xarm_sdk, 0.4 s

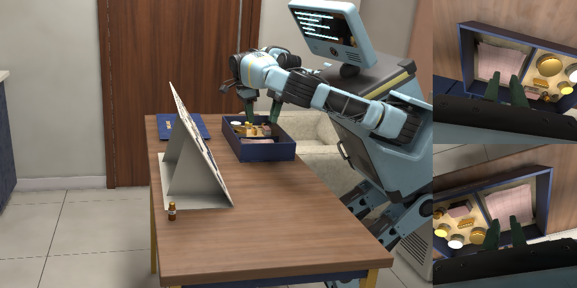R 376 -75 125, 21 7 -98, 0 100 7, 20. L 464 -75 126, -21 7 -98, 0 -100 -7, 20. Base. Camera 870 1385 589, -18 -92 -35, -98 18 4
right.set_servo_cartesian([376.4, -75.3, 124.5, 175.7, 12.1, 179.2])
right.set_gripper_position(153)
left.set_servo_cartesian([463.8, -74.6, 125.5, -175.7, 11.9, 1.0])
left.set_gripper_position(153)
base.move(0.0, 0.0, 0.0)

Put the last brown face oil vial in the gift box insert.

right.set_servo_cartesian([377.8, -73.4, 124.1, 175.8, 12.0, 179.3])
left.set_servo_cartesian([465.5, -72.5, 124.9, -175.9, 12.0, 1.0])
base.move(38.1, 45.1, 0.1)
